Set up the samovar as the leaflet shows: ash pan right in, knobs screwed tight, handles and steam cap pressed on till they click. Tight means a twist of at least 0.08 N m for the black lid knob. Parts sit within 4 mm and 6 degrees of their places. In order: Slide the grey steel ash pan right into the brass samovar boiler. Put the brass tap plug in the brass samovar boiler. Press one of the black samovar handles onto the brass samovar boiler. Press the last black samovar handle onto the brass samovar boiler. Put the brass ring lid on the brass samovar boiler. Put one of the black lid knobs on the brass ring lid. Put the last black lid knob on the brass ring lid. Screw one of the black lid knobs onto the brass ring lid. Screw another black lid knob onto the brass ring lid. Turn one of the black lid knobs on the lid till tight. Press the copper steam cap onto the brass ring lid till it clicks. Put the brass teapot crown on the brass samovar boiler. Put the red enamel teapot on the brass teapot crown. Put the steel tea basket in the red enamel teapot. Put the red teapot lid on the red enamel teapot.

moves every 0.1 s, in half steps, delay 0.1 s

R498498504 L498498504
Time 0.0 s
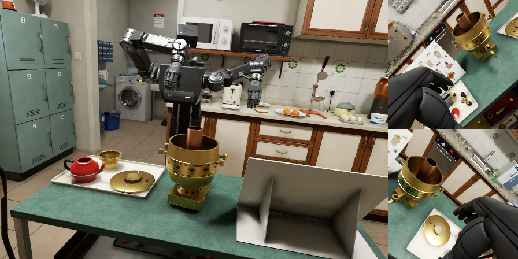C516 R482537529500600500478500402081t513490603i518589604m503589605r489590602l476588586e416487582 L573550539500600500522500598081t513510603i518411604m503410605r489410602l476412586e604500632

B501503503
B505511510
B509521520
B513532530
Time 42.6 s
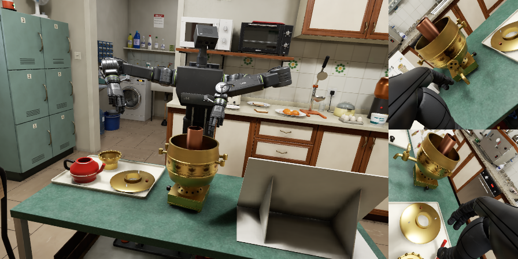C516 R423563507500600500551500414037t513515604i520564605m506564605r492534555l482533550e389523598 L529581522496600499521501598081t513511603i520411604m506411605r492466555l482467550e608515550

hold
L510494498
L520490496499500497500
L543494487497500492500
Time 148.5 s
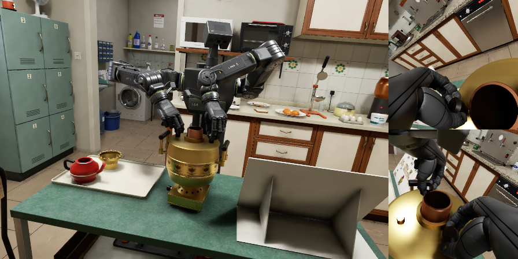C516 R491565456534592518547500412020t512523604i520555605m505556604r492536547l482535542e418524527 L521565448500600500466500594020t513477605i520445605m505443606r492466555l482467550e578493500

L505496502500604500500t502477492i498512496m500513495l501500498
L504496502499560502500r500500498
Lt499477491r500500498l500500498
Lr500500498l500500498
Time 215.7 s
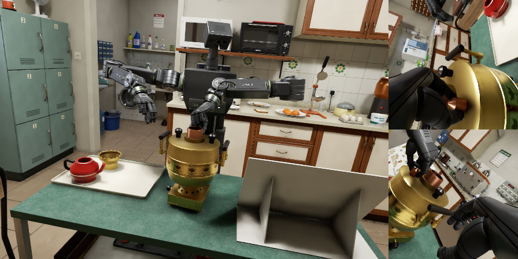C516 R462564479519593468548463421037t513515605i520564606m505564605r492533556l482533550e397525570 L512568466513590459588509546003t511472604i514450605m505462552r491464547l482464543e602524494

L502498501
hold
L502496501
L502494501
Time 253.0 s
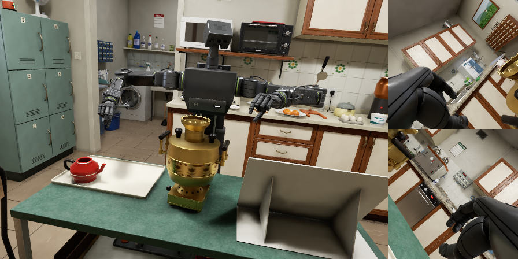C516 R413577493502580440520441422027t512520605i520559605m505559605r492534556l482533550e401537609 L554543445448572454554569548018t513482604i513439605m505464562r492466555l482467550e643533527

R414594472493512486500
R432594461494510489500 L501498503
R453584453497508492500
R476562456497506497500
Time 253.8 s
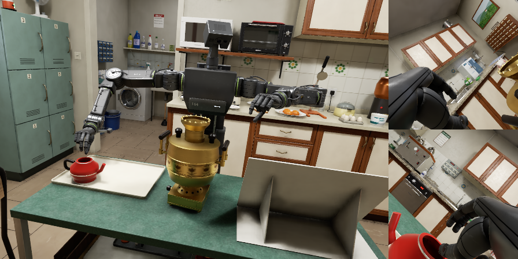C516 R395603483506576435506435424027t512520605i520559605m505559605r492534556l482533550e396538585 L554544445448572454554569548018t513482604i513439605m505464562r492466555l482467550e643533527

hold
hold
hold
hold
hold
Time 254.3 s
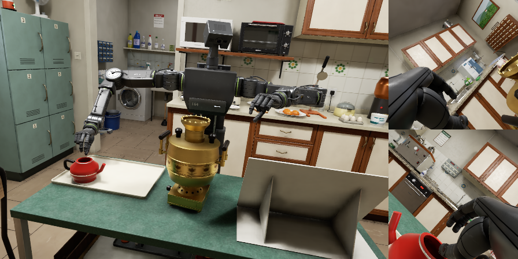C516 R395604482505576436506435424027t512520605i520559605m505559605r492534556l482533550e396538585 L554543445448572454554569548018t513482604i513439605m505464562r492466555l482467550e643533527

R502496501 L498498504
hold
hold
L501500503
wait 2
R503512488
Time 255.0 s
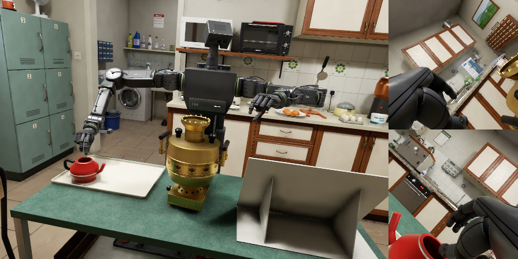C516 R395604482505576436506435424027t512520605i520559605m505559605r492534556l482533550e396538585 L554543445448572454554569548018t513482604i513439605m505464562r492466555l482467550e643533527

R505526474501500498500e501516463
R506538461
R506542457
R505540460
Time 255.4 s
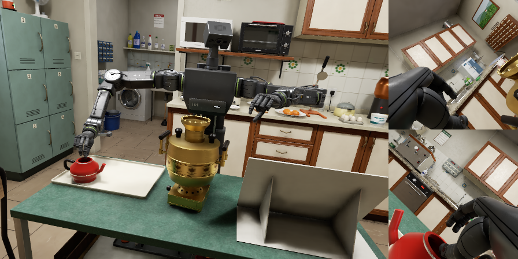C516 R396607478506576436506436424027t512520605i520559605m505559605r492534556l482533550e396540579 L554544445448572454554569548018t513482604i513439605m505464562r492466555l482467550e643534527

R502536470t500504500i500498500m500497500
R501524483t500506500i500492500m500492500
R500514491t500505500i500490500m500490500
Rt500505500i500495500m500495500
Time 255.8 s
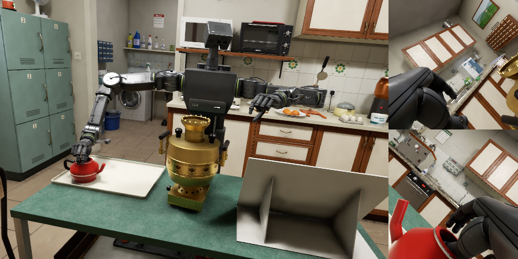C516 R396613472506577436506436424019t512524605i520556605m505556605r492534556l482533550e397544571 L554543445448572454554569548018t513482604i513439605m505464562r492466555l482467550e643534527

Rt500504500i500495500m500495500
Rt500504500i500495500m500495500
R502498501t500505500i500495500m500495500
Rt500505500i499499500m500500499
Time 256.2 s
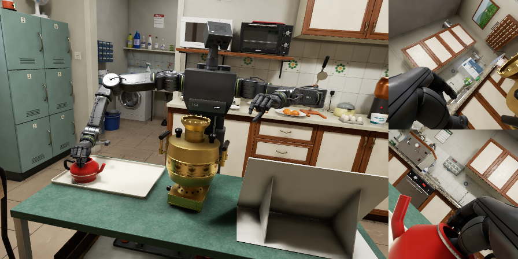C516 R396615471506577436506436424008t512529605i520550606m505549606r492534556l482533550e397544569 L554544445448572454554569548018t513482604i513439605m505464562r492466555l482467550e643534527

Rt500505500
Rt501503499i499496499m500496499
R501496503t502515493i498489496m499489496r500500498l501500498
R501482503t504526485i497483493m499483492
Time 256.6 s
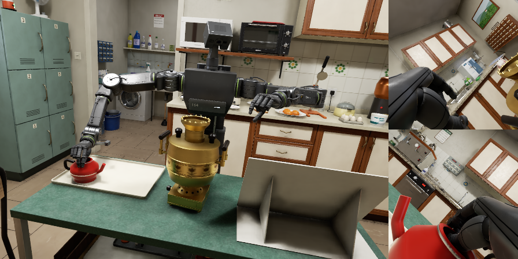C516 R396615471506576436506436424001t513535605i520548606m505548606r492534556l482533550e397544569 L554543445448572454554569548018t513482604i513439605m505464562r492466555l482467550e643534527

R501464503t505532480i496481491m498482489r500500497
R501450503t505533480i495484492m499484490l500500498
R501450503t505534479r500500498
R501462503r500500498l500500498
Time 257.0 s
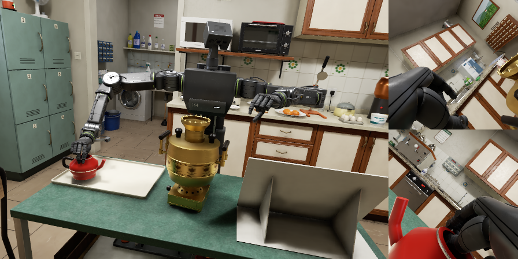C516 R396610471506577436506436424000t513534604i520543605m505544605r492534553l482533548e397543572 L554544445448572454554569548018t513482604i513439605m505464562r492466555l482467550e643534527

Rr500500498l501501498
hold
R502496501i494487493r500500498l500500498
hold
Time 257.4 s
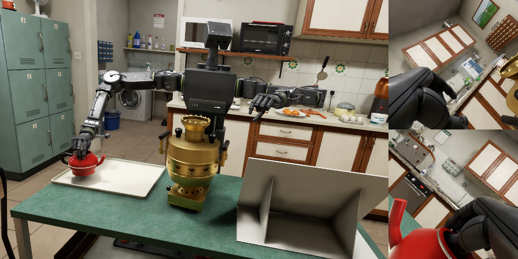C516 R396606471506576436506436424000t513534604i522543605m506545605r492534551l483534545e396541575 L554543445448572454554569548018t513482604i513439605m505464562r492466555l482467550e643534527

R501494503502500501500
R503486503i493488494r500501498l500501499
R503472503
R506446505
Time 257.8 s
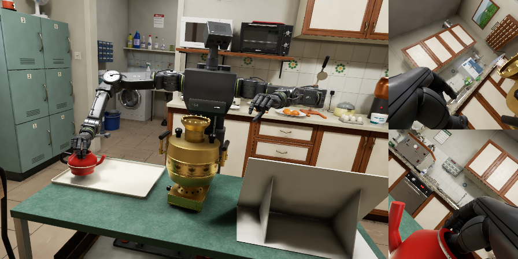C516 R396605471506577436506436423000t513534604i523542604m506545605r492534548l482534544e396541575 L554543445448572454554569548018t513482604i513439605m505464562r492466555l482467550e643534527

R507420508
R509394515500502500500
R512380518
R517386521
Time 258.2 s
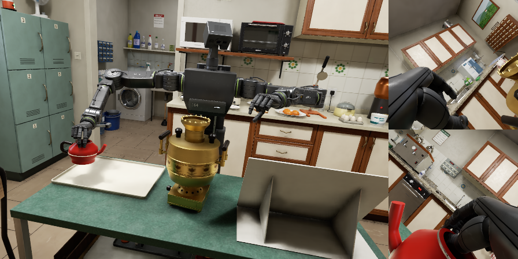C516 R397591473505577436505436423000t513534604i523542604m506545605r492535548l482535543e396538582 L554544445448572454554569548018t513482604i513439605m505464562r492466555l482467550e643534527

R521400516500502500500t507534478i493487493r500501499l500501499
R525414513503500499500
R530408511
R537394515503502499500t506533480m498484490
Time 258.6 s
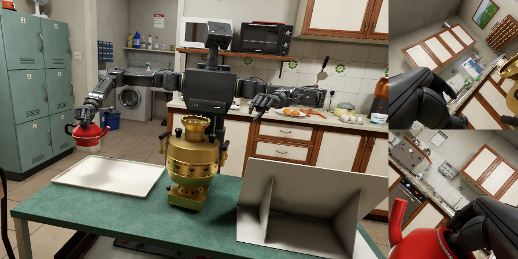C516 R400576475505577437505437423000t513534604i520543605m506545605r492535547l482535543e396536592 L554543445448572454554569548018t513482604i513439605m505464562r492466555l482467550e643534527

R551384514
R558384513501504498500t506534479
R568390509
R580394503503502499500
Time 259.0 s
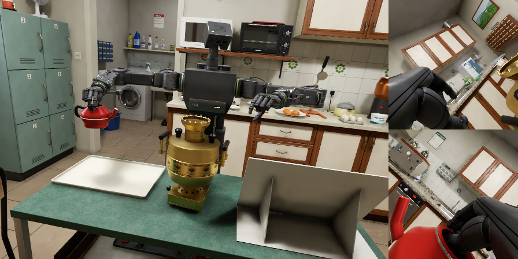C516 R408554477504578438503438422000t512534604i519544605m505544605r492536547l482536543e397536597 L554543445448572454554569548018t513482604i513439605m505464562r492466555l482467550e643534527

R594406496503502499500
R608418489503504499500
R618432481
R623440474500504500500
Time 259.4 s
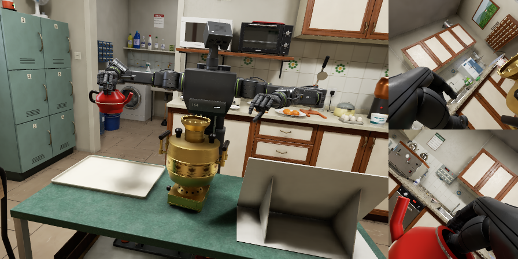C516 R422540477504579439501439421000t512534604i519544605m505544605r492536547l482536543e396534592 L554544445448572454554569548018t513482604i513439605m505464562r492466555l482467550e643534527

R625450471500504500500e504446399
R624458472499504502500e513426396
R623460474499504502500
R621464475499504502500
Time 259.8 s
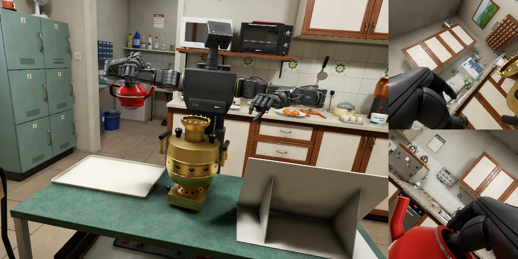C516 R447531470502579439499439421000t512534604i519544605m505544605r492536547l482536543e396526574 L554544445448572454554569548018t513482604i513439605m505464562r492466555l482467550e643534527

R623466474499504502500
R623470470499504502500e559426382
R626474464497504501500e574426384
R625478460497504501500e587430388
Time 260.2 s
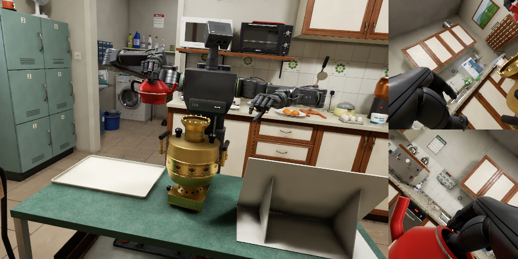C516 R468525465499579438497438421000t512534604i519544605m505544605r492536547l482536543e403513555 L554543445448572454554569548018t513482604i513439605m505464562r492466555l482467550e643534527

R624482457e598444395
R621482455500504500500e606438410
R619482450e615434424
R613480443e622434438
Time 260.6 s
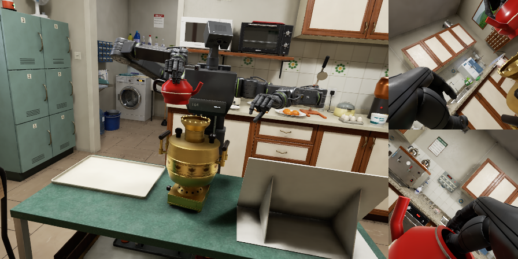C516 R490522456498579438495438422000t513534604i519544605m505544604r492536547l482536543e420501536 L554544445448572454554569548018t513482604i513439605m505464562r492466555l482467550e643534527

R592492441e604460448
R561510442e577492456
R530526458
R508530477
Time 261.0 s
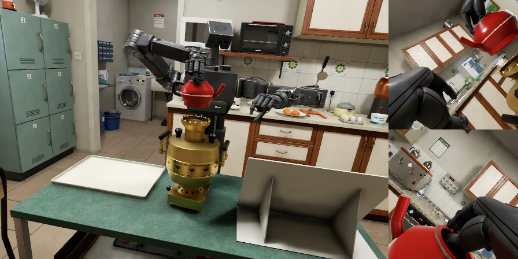C516 R506522445497579438495438422000t513534604i519544605m505544604r492536547l482536543e438493526 L555544445448572454553569548018t513482604i513439605m505464562r492466555l482467550e643534527

R498522495
hold
hold
hold
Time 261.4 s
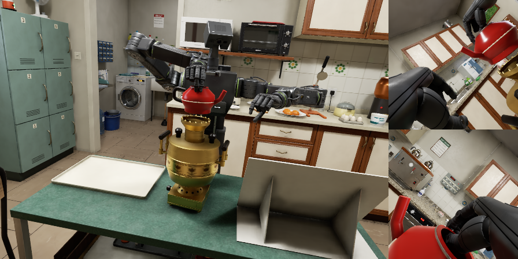C516 R506526443498578438495438422000t513534604i519544605m505544604r492536547l482536543e440495523 L554544445448572454554569548018t513482604i513439605m505464562r492466555l482467550e643534527

hold
hold
Rt505534479
hold
R496496505
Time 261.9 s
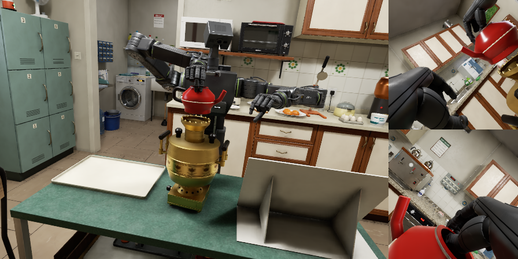C516 R506526443498578438495438422000t513534604i519544605m504544604r492536547l482536543e440495523 L554544445448572454554569548018t513482604i513439605m505464562r492466555l482467550e643534527

R494496504
hold
R496498505
hold
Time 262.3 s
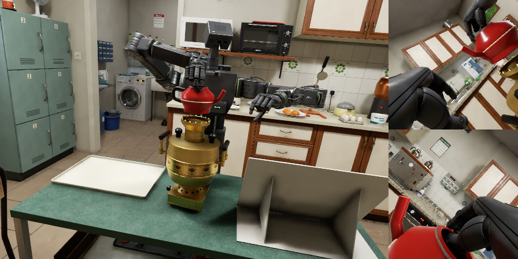C516 R506526443498578438495438422000t513534604i519544605m504544604r492536547l482536543e440496523 L554544445448572454554569548018t513482604i513439605m505464562r492466555l482467550e643534527

hold
R500504504502500501500
R500512504504496502500
R500516504505494502500
R498514504505494502500
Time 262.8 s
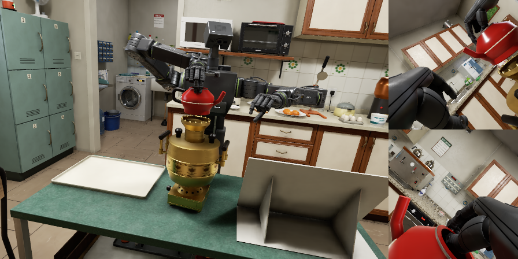C516 R506528444498579439497439421000t513534604i519544605m504544604r492536547l482536543e440496523 L554544445448572454554569548018t513482604i513439605m505464562r492466555l482467550e643534527

R498508504
R498504504t504534479i497485493
R500504504
R500510504
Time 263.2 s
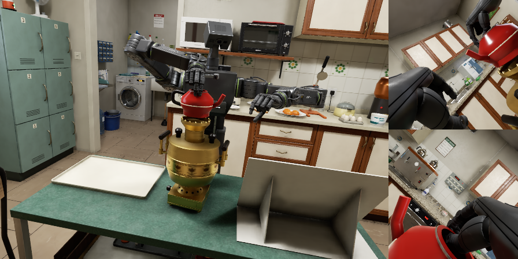C516 R506530444498580440499440420000t512534604i518545605m504544604r492536547l482536543e439497523 L554544445448572454554569548018t513482604i513439605m505464562r492466555l482467550e643534527

R498516504
R498518504e502506495
R498518504e502506495
R498518505e502506495
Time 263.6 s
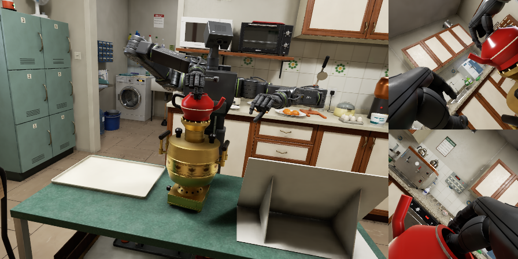C516 R506533444498580440499440420000t512534604i518545605m504544604r492536547l482536543e439498522 L554544445448572454554569548018t513482604i513439605m505464562r492466555l482467550e643534527

R498518505e501508494
R499516506e500508496
R499510506e502506496
hold
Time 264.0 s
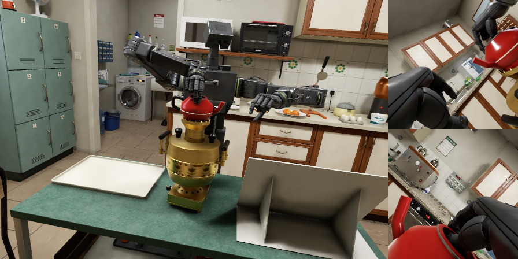C516 R506536444498580440499440420000t512535604i518545605m504545605r492536547l482536543e439499521 L554544445448572454554569548018t513482604i513439605m505464562r492466555l482467550e643534527

Rt504532480i498483492m499483490
hold
hold
R499500506497498501500
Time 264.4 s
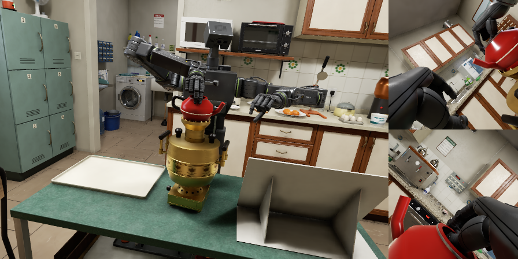C516 R506536444498580440499440420000t513535604i521545606m505545605r492536547l482536543e439499521 L554544445448572454554569548018t513482604i513439605m505464562r492466555l482467550e643534527

R499500506495496502500
R499498506491496500500
R499498506491496500500
R498494504491496500500
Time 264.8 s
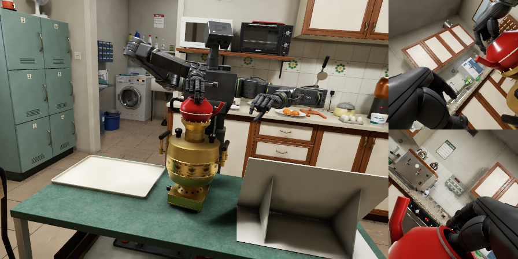C516 R506536444499578437500437422000t512535604i521544605m506545605r492536547l482536543e439500521 L554544445448572454554569548018t513482604i513439605m505464562r492466555l482467550e643534527

R500496504491496500500
R498502504
R498506504
R497504503499500502500
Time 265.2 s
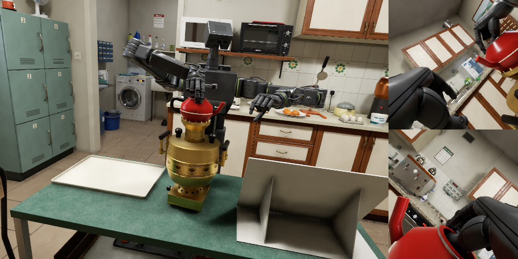C516 R507536444500575433502433425000t512535604i521544605m506544605r492536547l482536543e438501521 L554544445448572454554569548018t513482604i513439605m505464562r492466555l482467550e643534527

hold
hold
R497500503500506500500
R494500504500510500500
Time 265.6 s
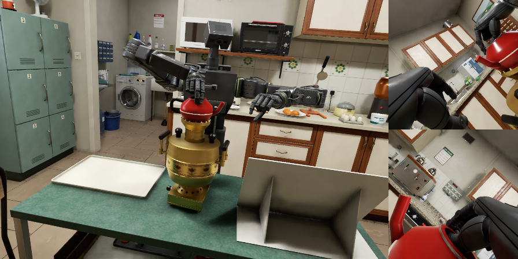C516 R507536444499574433502433426000t512535604i521544605m506544605r492536547l482536543e438501521 L554544445448572454554569548018t513482604i513439605m505464562r492466555l482467550e643534527

R494500504500514500500e520488496
R496498505500512500500e523482497
R497498503500508500500e521484498
hold
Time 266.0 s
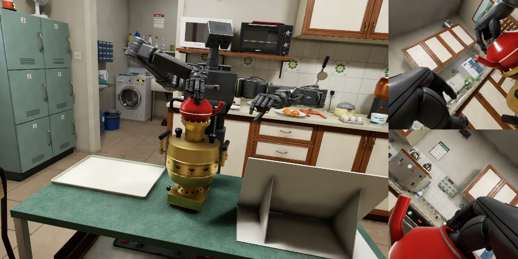C516 R506536445495574433497433426000t512535604i521544605m506545605r492536547l482536543e440500520 L554544445448572454554569548018t513482604i513439605m505464562r492466555l482467550e643534527

R497498503500502500500
R498498504
hold
hold
R498498504500502500500
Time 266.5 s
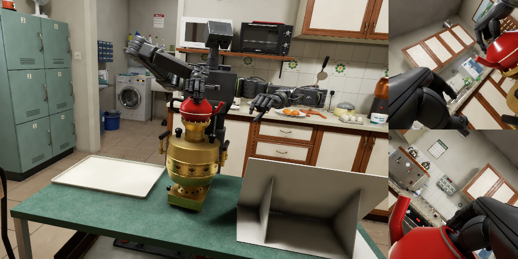C516 R506536445494574433496433426000t512535604i521544605m506544605r492536547l482536543e442498520 L554544445448572454554569548018t513482604i513439605m505464562r492466555l482467550e643534527

R498500504500506500500e513490499
R497500501500508500500e520484500
R497500501502508501500e523480502
R497500501502506501500e517486501
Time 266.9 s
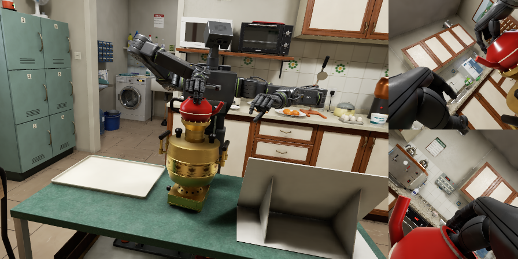C516 R506536444491574433493433426000t512535604i521544605m506545605r492536547l482536543e443497520 L554544445448572454554569548018t513482604i513439605m505464562r492466555l482467550e643534527

Re511492500
hold
hold
R499498502
R504498500e513492499
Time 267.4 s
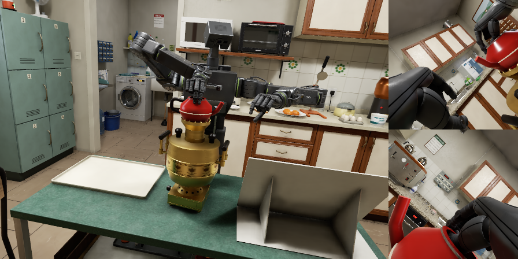C516 R506536444490574434492433426000t512535604i521543605m506545605r492536547l482536543e446495521 L554544445448572454554569548018t513482604i513439605m505464562r492466555l482467550e643534527

Re515490500
Rt505532480
hold
hold
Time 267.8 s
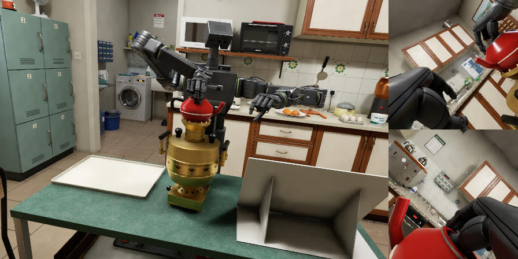C516 R506536444490574434492433426000t512535604i521543605m506544605r492536547l482536543e447493521 L554544445448572454554569548018t513482604i513439605m505464562r492466555l482467550e643534527

hold
R497500503t502518492i497493497m499491495 L505496504
Rt499500500i500499500m500499500 L515496507501500498500t500504500i499496500
Rt500499500i500501500m500501500 L538508508504498495500t500509500i499491500
Rt500499500i501501500m500502500 L559524509508496493500t500514500i500486500
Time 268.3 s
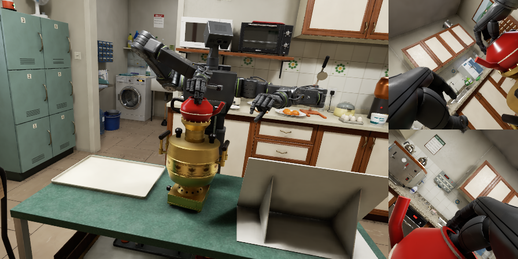C516 R506536444490574434492433426000t512534604i520544605m506545605r492536547l482536543e447493521 L555543445448572454554569548018t513482604i513439605m505464562r492466555l482467550e644533528

Rt500499499i500502499m500502499 L579544509512494488500t500517500i500484500
R499500502498500499500t500498500i500503500m500503500 L592556510514492484500t500517500i500483499
R498496504t501491500i500510500m500509500r500500502l500499503e504494502 L594562509517490481500t500515499i500486498
R495490506t501490500i500511500m500509500r500499503e507484510 L594564509520490480500
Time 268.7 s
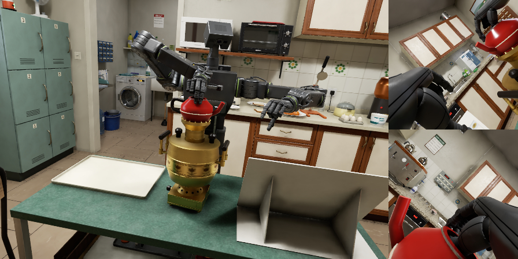C516 R506536444490575434492433426002t512532604i521546605m506547605r492536547l482536543e447493521 L566549447453577457556564553042t512498604i512422606m505464562r492466555l482467550e647534536

R492478512t501492500i499508500r500499506l500499503e506468520 L594564509521490479500
R489464519t500495500m499503500r500499505l501498504e499466526 L596564510522490479500
R482444529l500499503e484464535 L595562512522488479500
R475432537500498500500e468466543 L592562515523488478500
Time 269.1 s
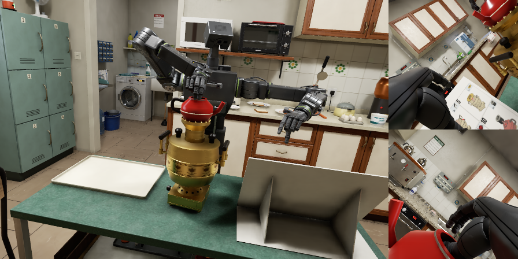C516 R506533445490574433492433426022t512522604i520557605m506556605r492534552l482534546e448489524 L586562448466587465559549564060t512510603i512411604m505464562r492466555l482467550e650534543

R465438535500486500500t500500501r500500502l500500501e440482550 L592560515523488478500
R457450527500470500500t500501500l501499502e412508550 L593560513525488478500
R450472519498460499500 L595562508524488480500
R445486515498456499500 L594566505524488480500
